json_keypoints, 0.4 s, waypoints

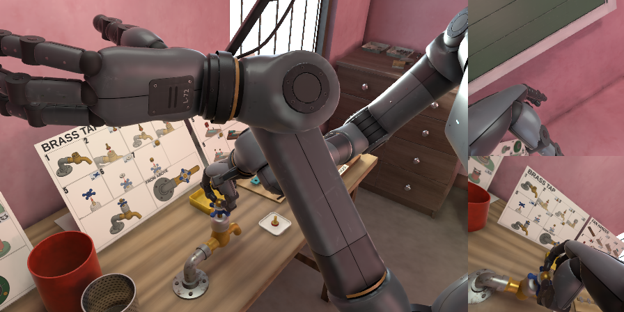R 548 -82 172, 0 1 -100, 71 -70 -1, 6, tips 17 29 107, 25 59 109, 6 44 74, -13 40 66. L 622 244 624, 93 -33 17, -33 -94 -2, 96, tips 17 13 122, 29 -106 123, 6 -107 125, -18 -107 121. Base. Camera 408 544 721, 14 -82 -55, -98 -17 0
{"right": {"points": [548.3, -83.6, 291.8, 539.2, -73.1, 171.9, 557.5, -91.2, 171.7], "thumb": [17.5, 29.3, 107.3], "index": [25.0, 59.2, 109.2], "middle": [5.6, 43.9, 73.5], "ring": [-13.1, 40.3, 65.6]}, "left": {"points": [510.6, 283.1, 603.8, 602.7, 188.9, 623.3, 641.2, 298.3, 625.5], "thumb": [16.8, 12.6, 122.0], "index": [29.1, -106.0, 123.5], "middle": [5.6, -106.9, 124.6], "ring": [-18.0, -107.0, 121.0]}, "base": [0.0, 0.0, 0.000]}

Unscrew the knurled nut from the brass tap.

{"right": {"points": [549.6, -82.0, 292.5, 540.2, -79.2, 172.5, 559.9, -83.1, 172.5], "thumb": [18.2, 31.8, 105.9], "index": [25.0, 55.5, 106.5], "middle": [5.6, 43.9, 69.4], "ring": [-13.2, 40.3, 61.5]}, "left": {"points": [510.1, 284.1, 603.8, 602.2, 189.7, 623.4, 640.7, 299.1, 625.5]}}
